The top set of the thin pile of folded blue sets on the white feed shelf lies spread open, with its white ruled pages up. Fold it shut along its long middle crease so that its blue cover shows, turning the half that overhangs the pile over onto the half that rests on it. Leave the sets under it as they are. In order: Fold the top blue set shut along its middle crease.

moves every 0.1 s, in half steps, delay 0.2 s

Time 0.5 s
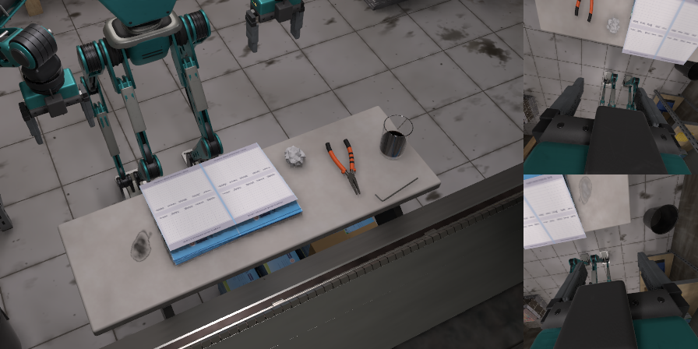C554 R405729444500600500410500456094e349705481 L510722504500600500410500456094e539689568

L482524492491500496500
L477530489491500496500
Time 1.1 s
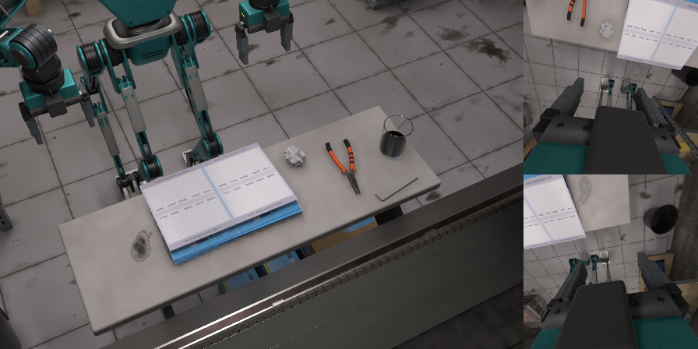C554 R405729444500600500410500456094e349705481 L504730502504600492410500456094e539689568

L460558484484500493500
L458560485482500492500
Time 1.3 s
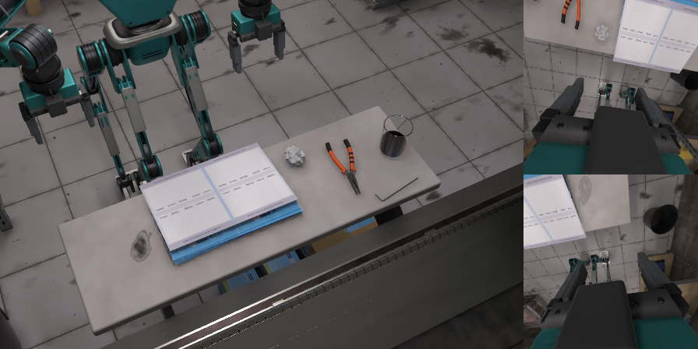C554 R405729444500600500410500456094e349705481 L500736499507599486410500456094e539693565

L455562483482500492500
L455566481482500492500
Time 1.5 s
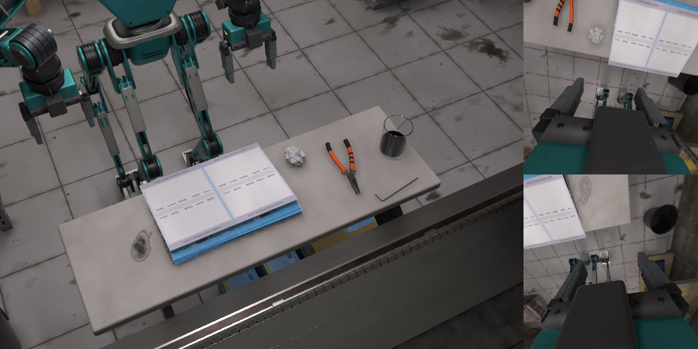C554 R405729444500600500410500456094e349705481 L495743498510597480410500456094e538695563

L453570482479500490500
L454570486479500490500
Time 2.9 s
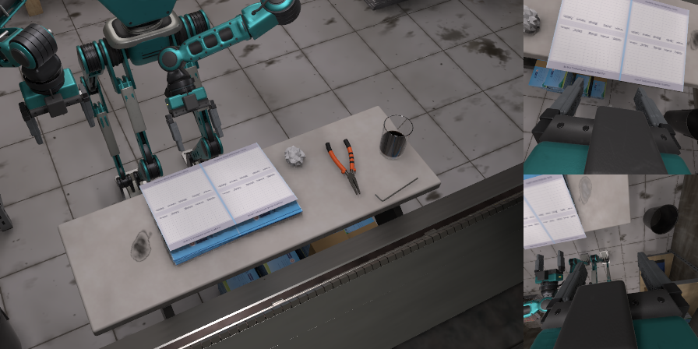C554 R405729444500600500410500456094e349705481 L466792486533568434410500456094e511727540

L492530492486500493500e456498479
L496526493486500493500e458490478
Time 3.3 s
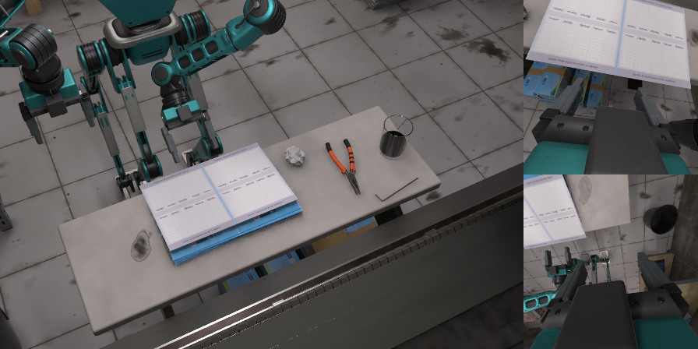C554 R405729444500600500410500456094e349705481 L463800484537557426410500456094e501727536

L503514493491500496500e466494487
L503512493493500497500e478498493
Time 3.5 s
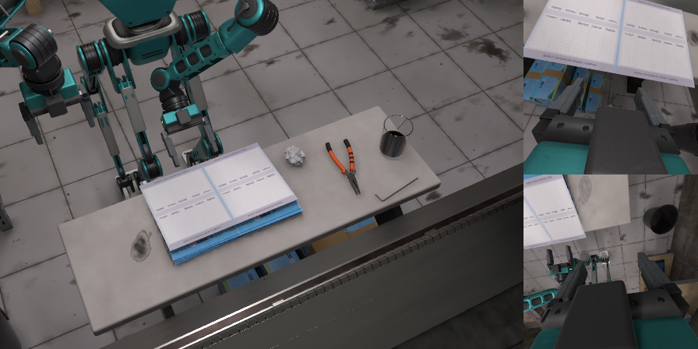C554 R405729444500600500410500456094e349705481 L463802483538553424410500456094e497726534

L501508496495500497500e485498495
L500504498
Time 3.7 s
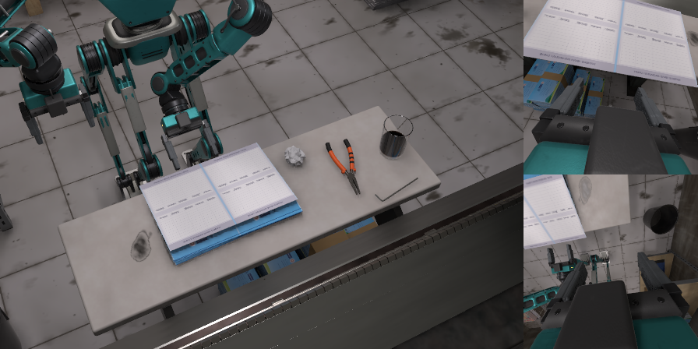C554 R405729444500600500410500456094e349705481 L463804482539549422410500456094e494726533

hold
L500500500498500500500
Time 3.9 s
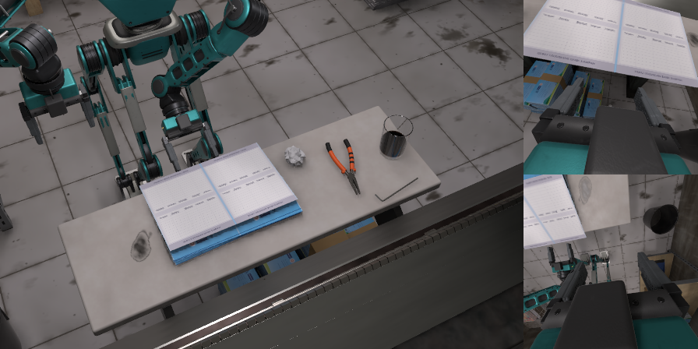C554 R405729444500600500410500456094e349705481 L463805482539548421410500456094e493726533

hold
hold
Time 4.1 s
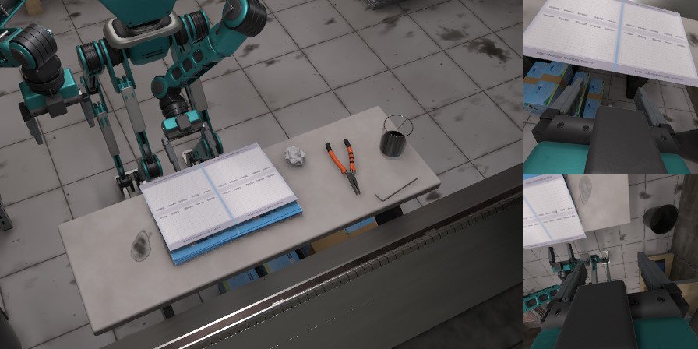C554 R405729444500600500410500456094e349705481 L464805482539548421410500456094e493726533

L502500500
L503500495
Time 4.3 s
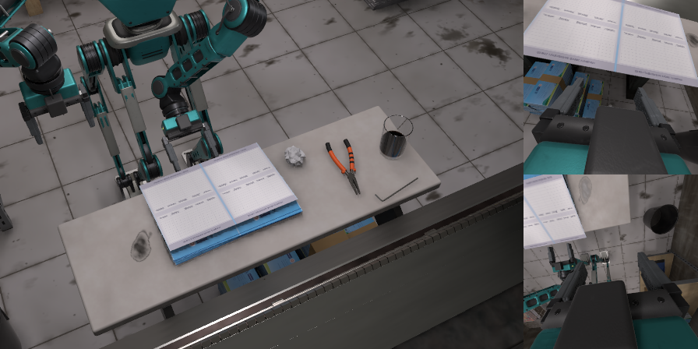C554 R405729444500600500410500456094e349705481 L464805482539547421410500456094e493727533

L508500488
L510500481
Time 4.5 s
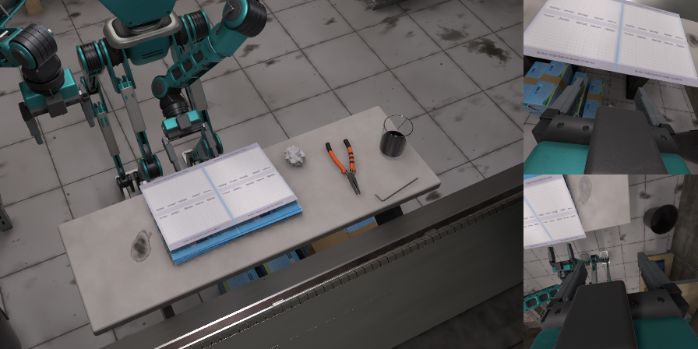C554 R405729444500600500410500456094e349705481 L464805482539547421410500456094e493726533

L512500479
L510498479
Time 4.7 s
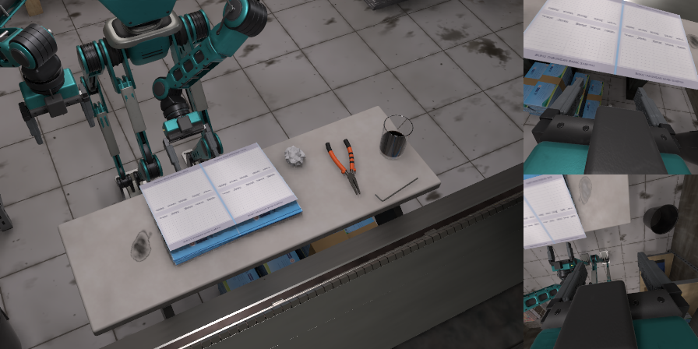C554 R405729444500600500410500456094e349705481 L465805480539547421410500456094e493726533

L508498482
L505494487
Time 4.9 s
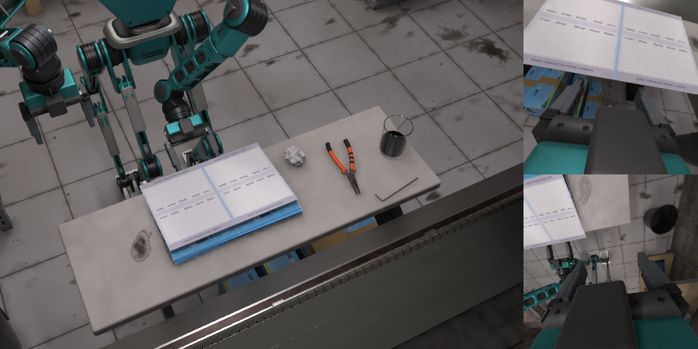C554 R405729444500600500410500456094e349705481 L466805477539547421410500456094e494726533

L505490493
L502486498
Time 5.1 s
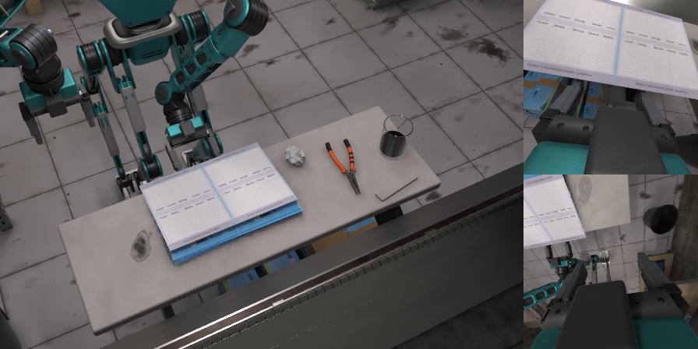C554 R405729444500600500410500456094e349705481 L467804476539547421410500456094e494725533

L500484500
L500480500
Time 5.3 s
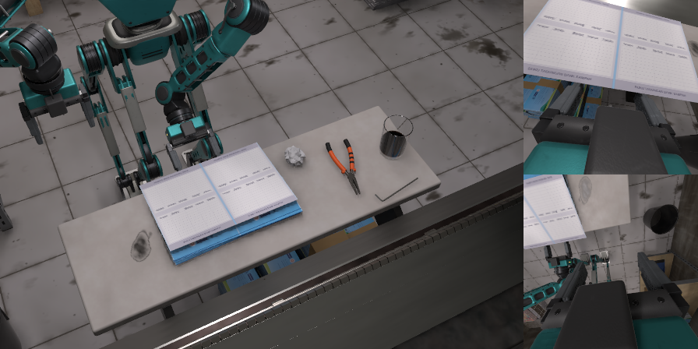C554 R405729444500600500410500456094e349705481 L467803475539547421410500456094e495724533

L500480500
L500478498
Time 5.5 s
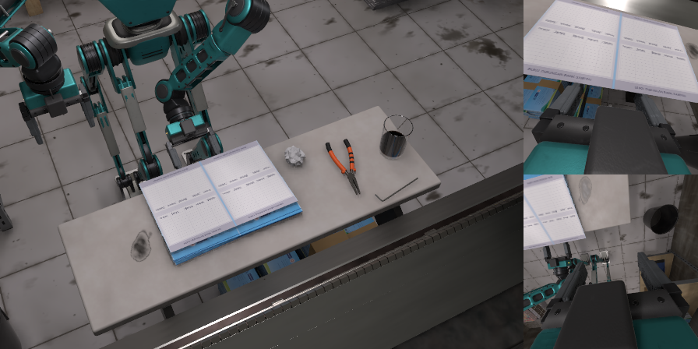C554 R405729444500600500410500456094e349705481 L467801475539547421410500456094e495723532

L500476498
L500476500502500502500
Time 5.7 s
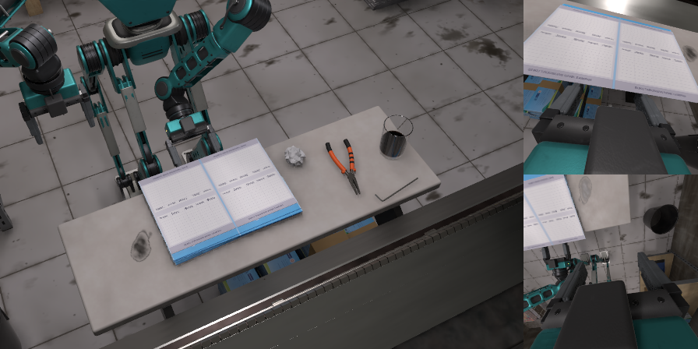C554 R405729444500600500410500456094e349705481 L467798475539547421410500456094e496720532

L502476500504500501500
L502474498504500501500
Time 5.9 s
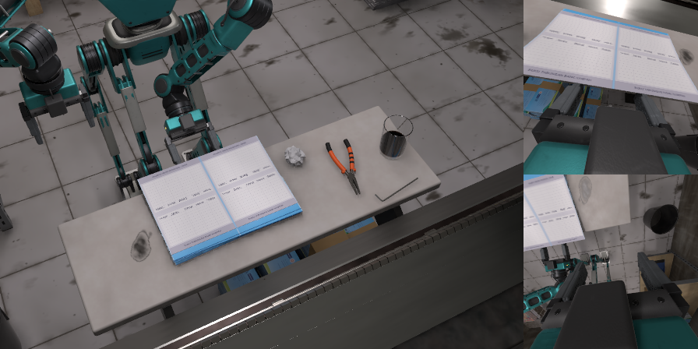C554 R405729444500600500410500456094e349705481 L467795475539548421410500456094e497718532

L500474498505500503500
L501474496505500503500
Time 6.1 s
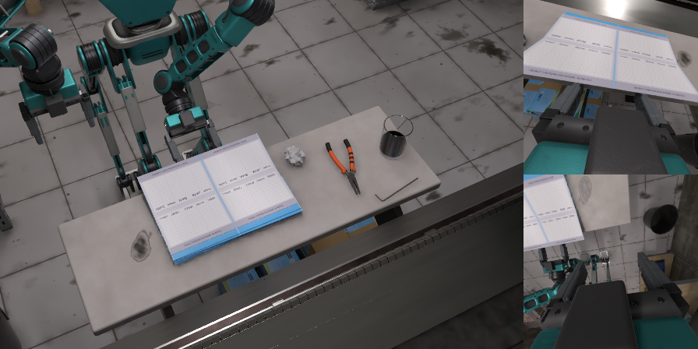C554 R405729444500600500410500456094e349705481 L467792475538549422410500456094e498715532

L505472493504500501500
L506472490504500501500
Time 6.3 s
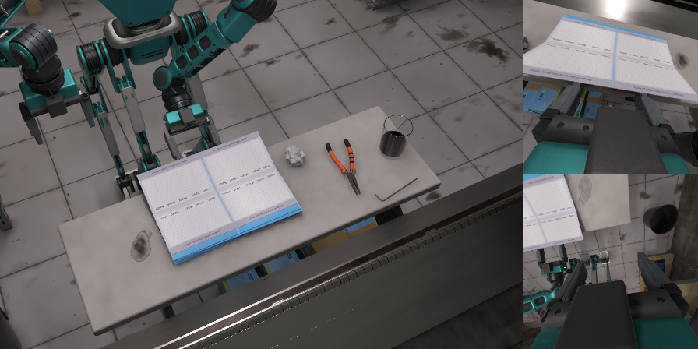C554 R405729444500600500410500456094e349705481 L467790475538551423410500456094e499713532

L506474490505500503500
L504476489505500503500
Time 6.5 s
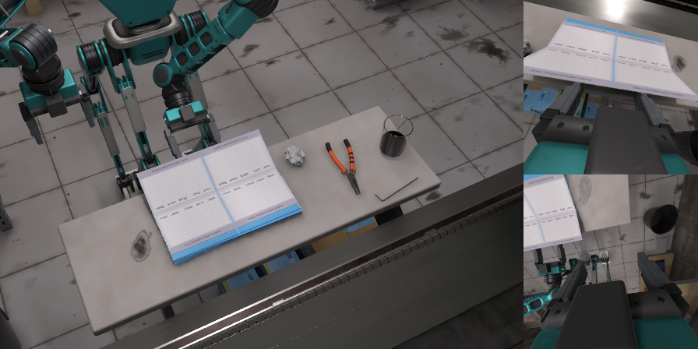C554 R405729444500600500410500456094e349705481 L468786474538553424410500456094e501710532

L507476486505500503500
L507476486505500503500
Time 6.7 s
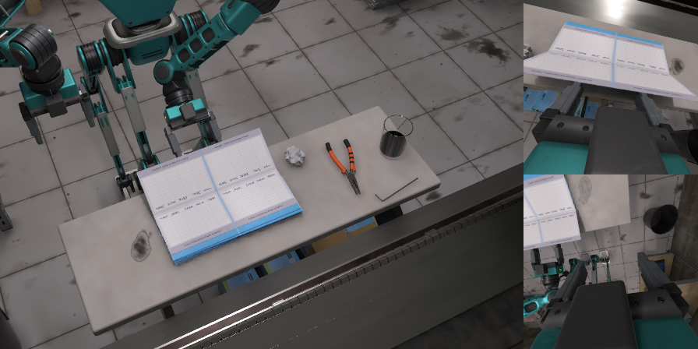C554 R405729444500600500410500456094e349705481 L468784473537554424410500456094e501708532

L507476484504500501500
L509480484504500501500
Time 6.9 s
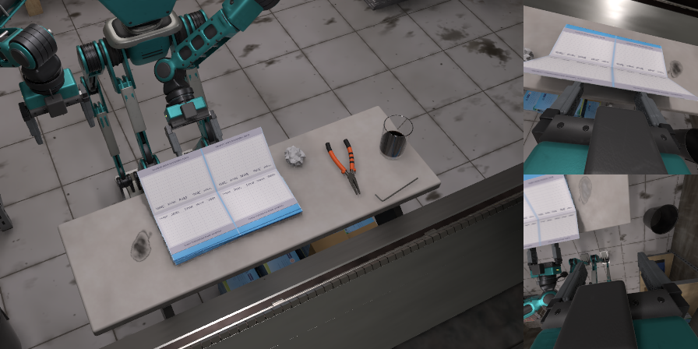C554 R405729444500600500410500456094e349705481 L469781471536556426410500456094e503705533

L509482484505500503500
L507486484505500503500
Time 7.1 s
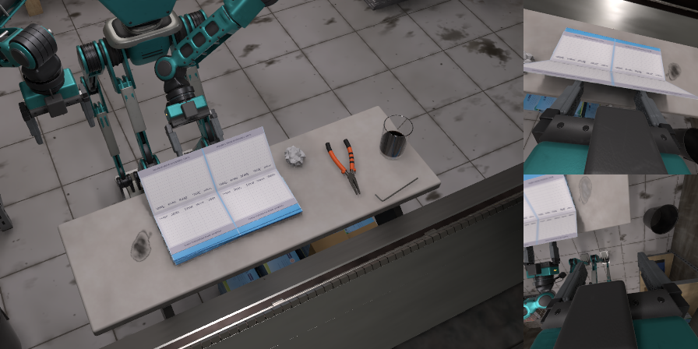C554 R405729444500600500410500456094e349705481 L470779469536558427410500456094e504703533

L507488486
L505494493
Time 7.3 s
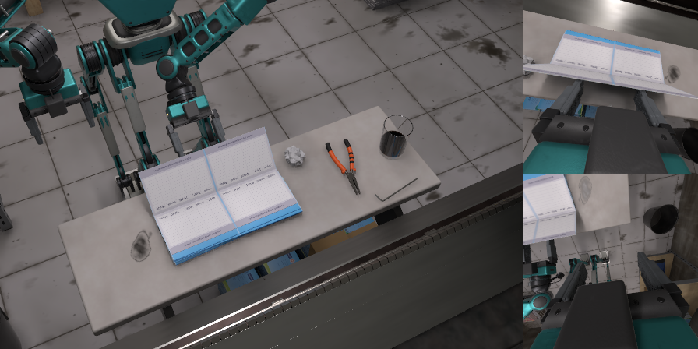C554 R405729444500600500410500456094e349705481 L471777468535559428410500456094e504702534

L502498498
hold
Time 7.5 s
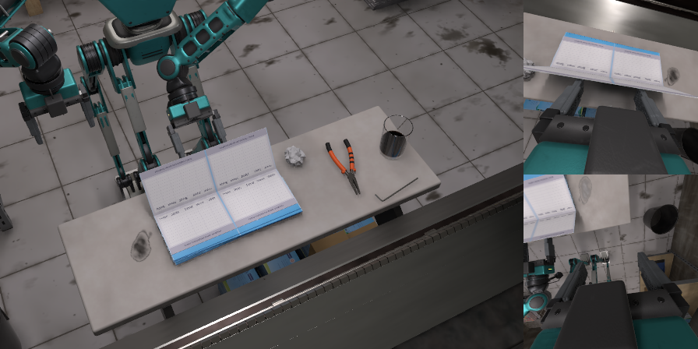C554 R405729444500600500410500456094e349705481 L471776466535560428410500456094e505701534

hold
L503496493502500502500
L506492489
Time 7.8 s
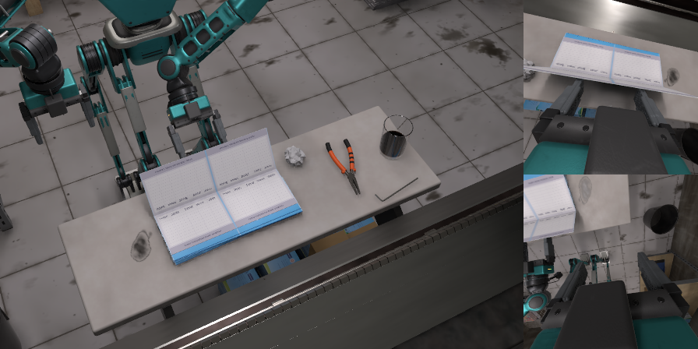C554 R405729444500600500410500456094e349705481 L471776466535560428410500456094e505701534

L509490484504500501500
L508490482505500503500
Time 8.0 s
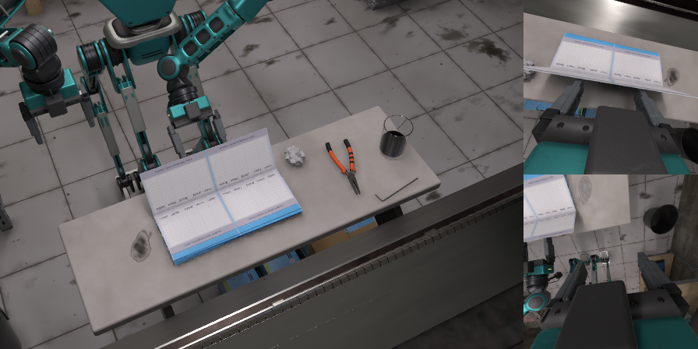C554 R405729444500600500410500456094e349705481 L472776465535561429410500456094e505700534

L512490479505500503500
L511490477504500501500
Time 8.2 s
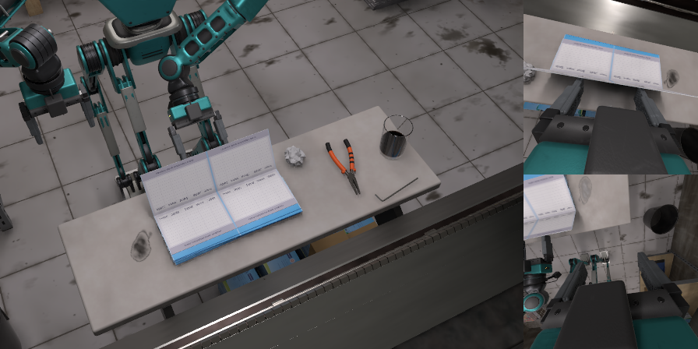C554 R405729444500600500410500456094e349705481 L472775464535562429410500456094e505700534

L511492475504500501500
L510494473505500503500
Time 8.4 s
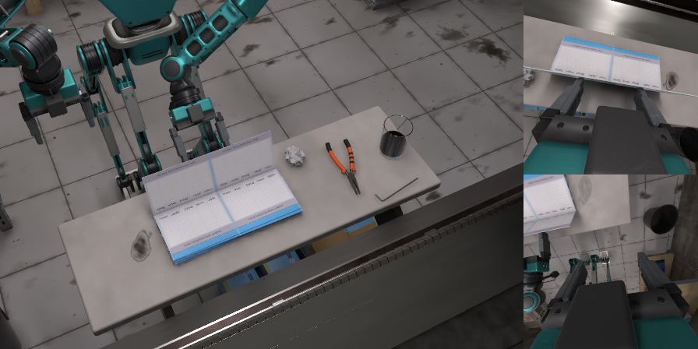C554 R405729444500600500410500456094e349705481 L474774461534564431410500456094e506698535

L511496475505500503500
L511498477505500503500
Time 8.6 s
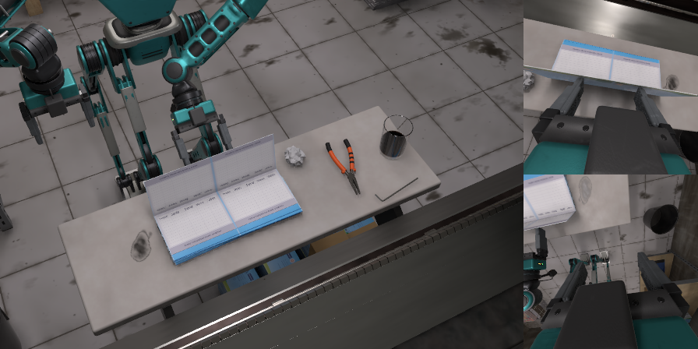C554 R405729444500600500410500456094e349705481 L475773458534565432410500456094e506698535

L512502479505500503500
L512502479
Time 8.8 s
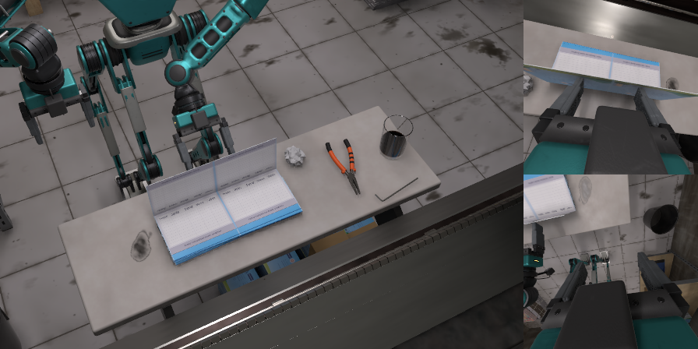C554 R405729444500600500410500456094e349705481 L476772455533567433410500456094e505698535

L512504479504500501500
L511504477504500501500
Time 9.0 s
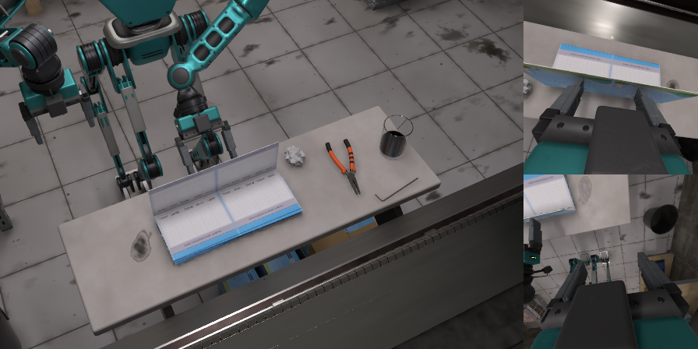C554 R405729444500600500410500456094e349705481 L478773453532568434410500456094e505699534

L509504477505500503500
L510506479
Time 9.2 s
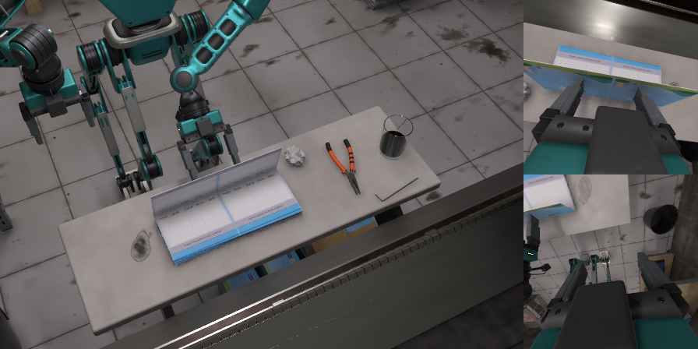C554 R405729444500600500410500456094e349705481 L479773451532569436410500456094e505700534

L510508481502502502500
L509510484504500501500
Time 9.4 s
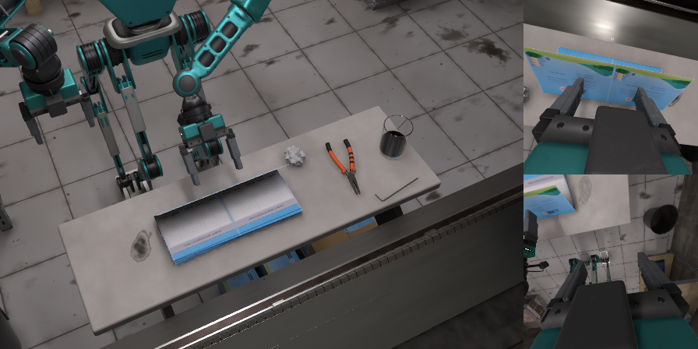C554 R405729444500600500410500456094e349705481 L480773449532571437410500456094e504700534

L507510484504500501500
L505508487502500502500
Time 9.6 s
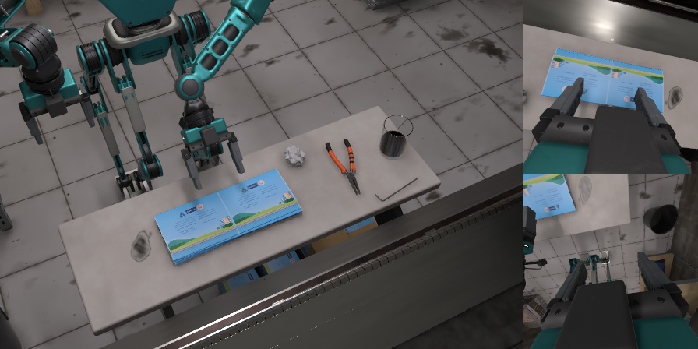C554 R405729444500600500410500456094e349705481 L482775446531572437410500456094e503702533

L505506493
hold
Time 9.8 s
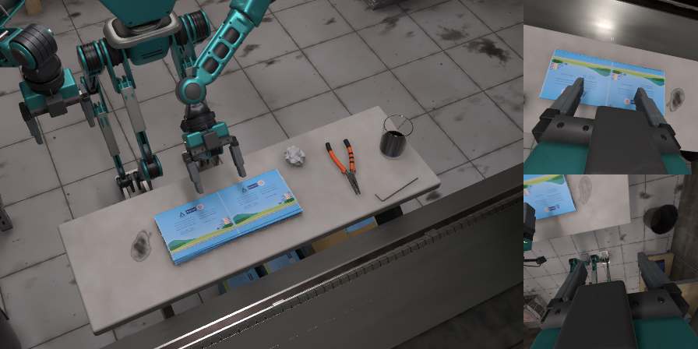C554 R405729444500600500410500456094e349705481 L482776444530573439410500456094e502703533

hold
hold
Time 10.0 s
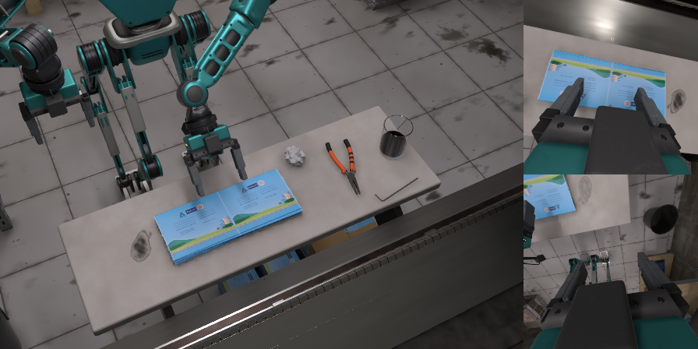C554 R405729444500600500410500456094e349705481 L482776444530573439410500456094e502704533

L499494506
L501486514
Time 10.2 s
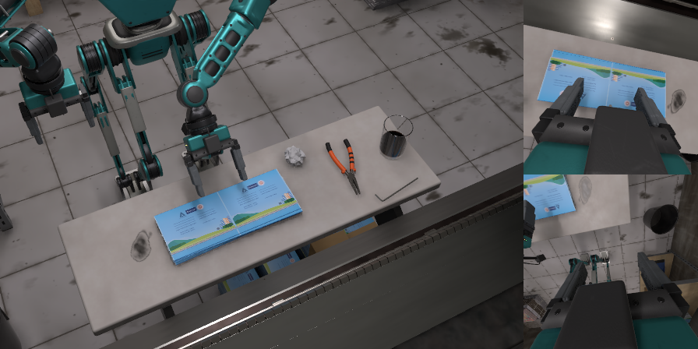C554 R405729444500600500410500456094e349705481 L482776444530573439410500456094e502704533

L502478526
L504470536
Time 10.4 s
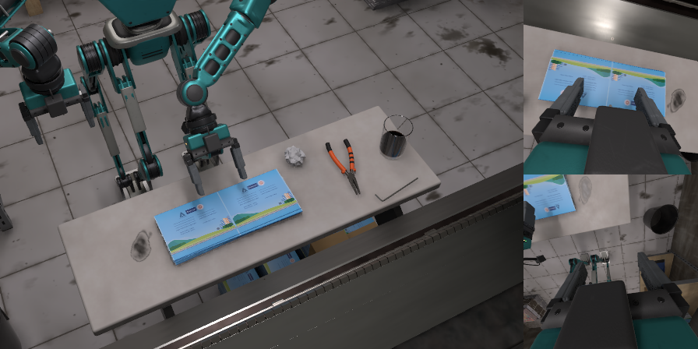C554 R405729444500600500410500456094e349705481 L482775445530573439410500456094e503702533

L502462545
L503456553
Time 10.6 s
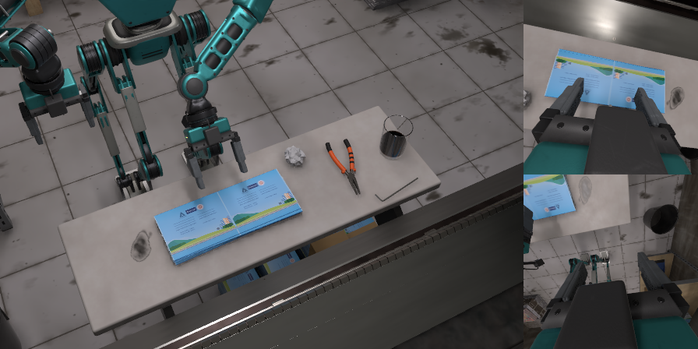C554 R405729444500600500410500456094e349705481 L483772449530573439410500456094e507699535

L504452556
L504452556
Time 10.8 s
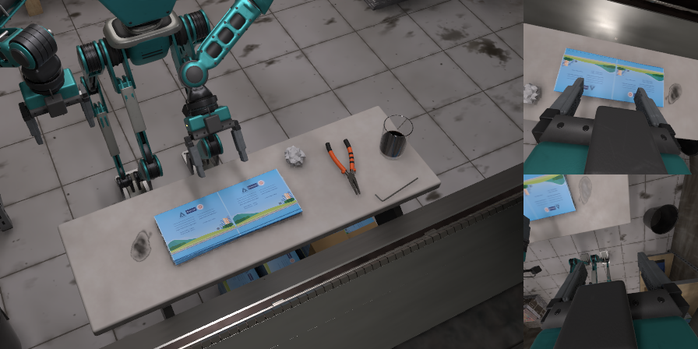C554 R405729444500600500410500456094e349705481 L483768454530573438410500456094e508696536

L504454554
L501456553
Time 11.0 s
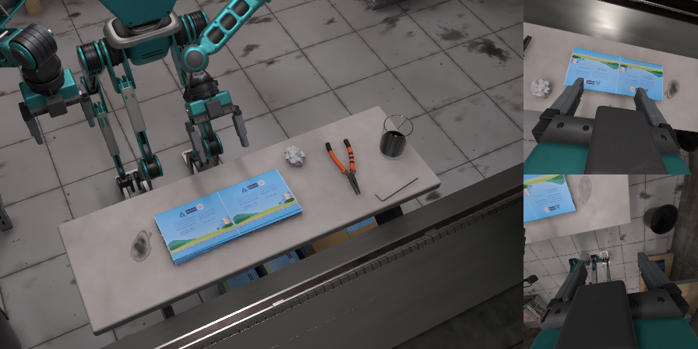C554 R405729444500600500410500456094e349705481 L483763460530573438410500456094e513691539

L502460547
L502466538
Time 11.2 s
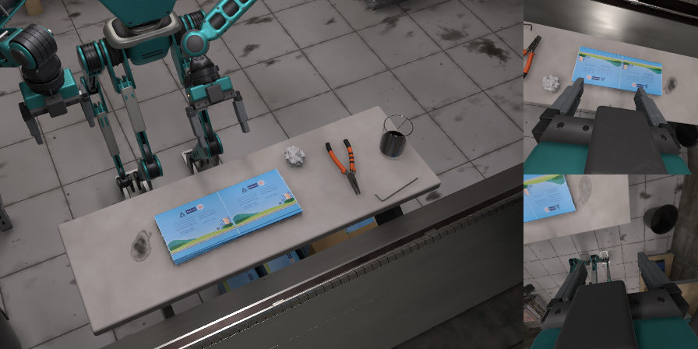C554 R405729444500600500410500456094e349705481 L483756467530573438410500456094e517685544

L500476529
L500486518
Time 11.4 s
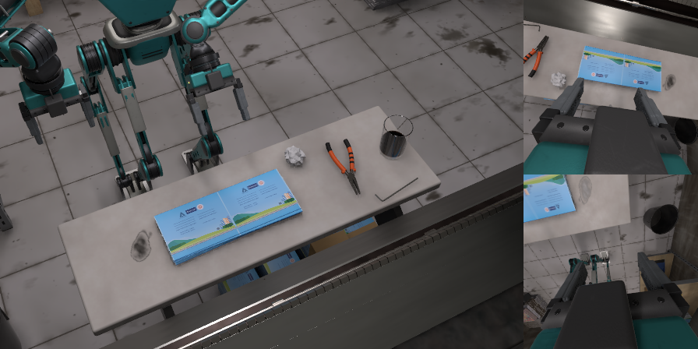C554 R405729444500600500410500456094e349705481 L484752472530573438410500456094e519682547

L502494508
L500498502
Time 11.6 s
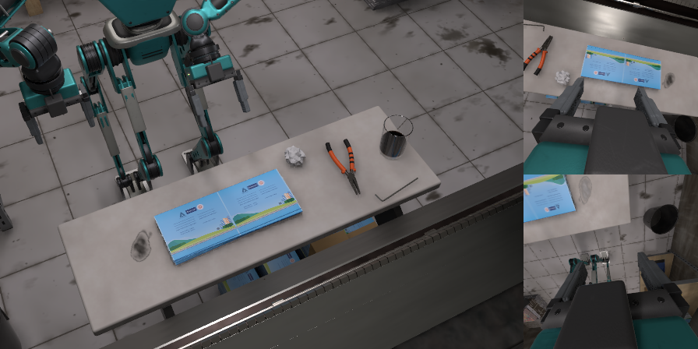C554 R405729444500600500410500456094e349705481 L484751474530573438410500456094e520680549

hold
hold
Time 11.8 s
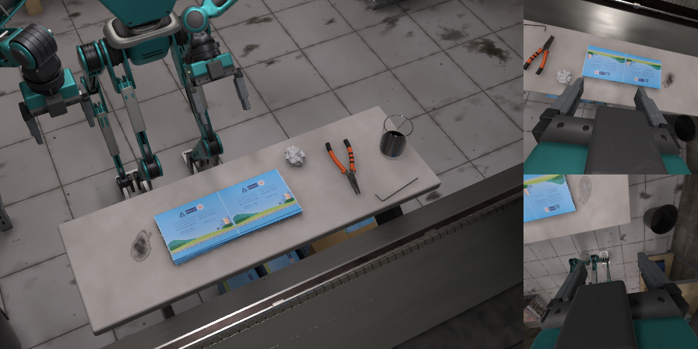C554 R405729444500600500410500456094e349705481 L484750474530573439410500456094e520680549

hold
hold
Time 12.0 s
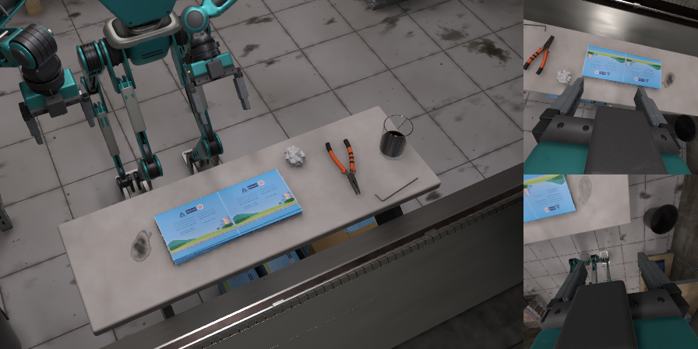C554 R405729444500600500410500456094e349705481 L484750474530573439410500456094e520680549

hold
hold
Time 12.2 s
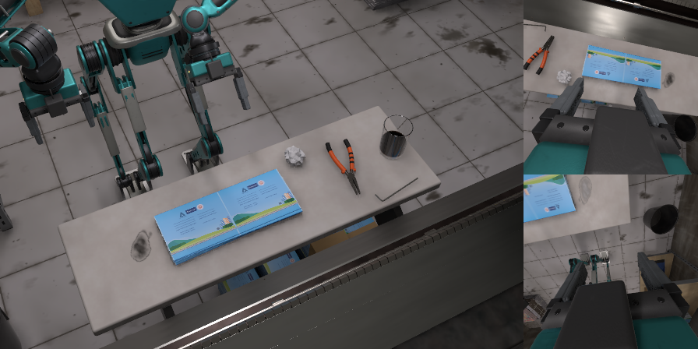C554 R405729444500600500410500456094e349705481 L484750474530573439410500456094e520680549

hold
hold
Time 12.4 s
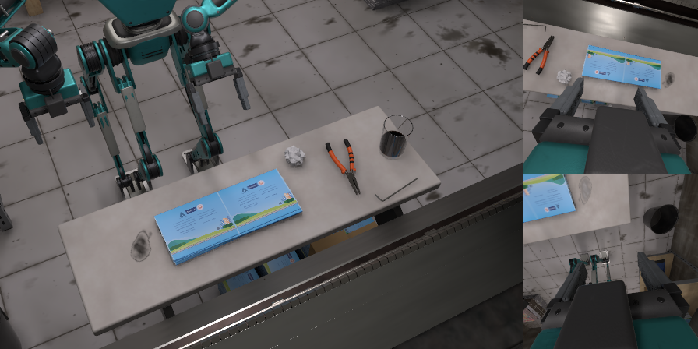C554 R405729444500600500410500456094e349705481 L484750474530573439410500456094e520680549

done
